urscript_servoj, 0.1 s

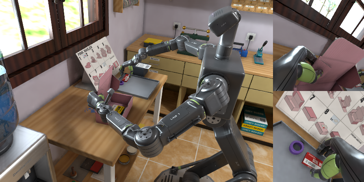R joints 82 56 -105 69 78 -29 23, 621 -412 870, 7 0 -100, 100 2 7, 49, tips 15 15 125, 21 79 125, 4 79 126, -13 80 122, -27 82 109. L joints 57 46 -73 86 -10 8 145, 602 88 993, 12 -94 -32, -98 -5 -21, 2, tips 14 -39 123, 18 -56 125, 4 -56 123, -14 -55 122, -27 -57 109. Torso joints 438. Base. Camera 141 1022 1644, 22 -83 -52, -96 -29 5
servoj([1.4383, 0.9742, -1.8357, 1.2039, 1.3540, -0.5070, 0.4093]) # right
rq_move(124) # right
set_thumb([0.015, 0.015, 0.125]) # right
set_index([0.021, 0.079, 0.125]) # right
set_middle([0.004, 0.079, 0.126]) # right
set_ring([-0.013, 0.080, 0.122]) # right
set_little([-0.027, 0.082, 0.109]) # right
servoj([0.9994, 0.8038, -1.2785, 1.4982, -0.1682, 0.1476, 2.5358]) # left
rq_move(251) # left
set_thumb([0.014, -0.039, 0.123]) # left
set_index([0.018, -0.056, 0.125]) # left
set_middle([0.004, -0.056, 0.123]) # left
set_ring([-0.014, -0.055, 0.122]) # left
set_little([-0.027, -0.057, 0.109]) # left
set_torso([0.438])
set_base([0.000, 0.000, 0.0000])

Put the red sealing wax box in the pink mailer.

servoj([1.4309, 0.9638, -1.8335, 1.1852, 1.3743, -0.5100, 0.3889]) # right
rq_move(123) # right
set_middle([0.003, 0.079, 0.125]) # right
set_little([-0.027, 0.081, 0.109]) # right
servoj([0.9994, 0.8021, -1.2824, 1.4960, -0.1683, 0.1442, 2.5367]) # left
rq_move(255) # left
set_thumb([0.014, -0.064, 0.112]) # left
set_index([0.020, -0.039, 0.117]) # left
set_middle([0.004, -0.048, 0.120]) # left
set_ring([-0.012, -0.049, 0.120]) # left
